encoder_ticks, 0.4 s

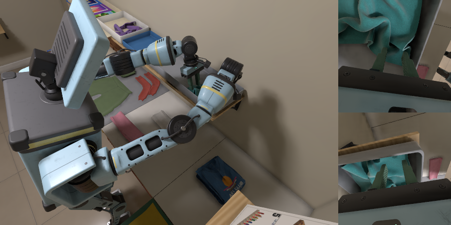R joints 108 12 -62 36 76 -105 -74, 643 -186 1188, 7 15 -99, -99 -13 -9, 35. L joints 112 -16 -59 16 73 -94 -50, 621 -44 1186, 13 -23 -96, -99 -13 -10, 35. Torso joints 499. Base. Camera 89 -599 1831, 37 54 -75, 84 -54 3
3278,2189,1344,2462,2912,857,1202,35,3324,1864,1377,2232,2876,984,1474,35,499,0,0,2048

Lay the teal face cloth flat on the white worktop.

3269,2205,1350,2496,2923,821,1225,32,3311,1880,1388,2282,2885,944,1513,32,499,0,0,2048
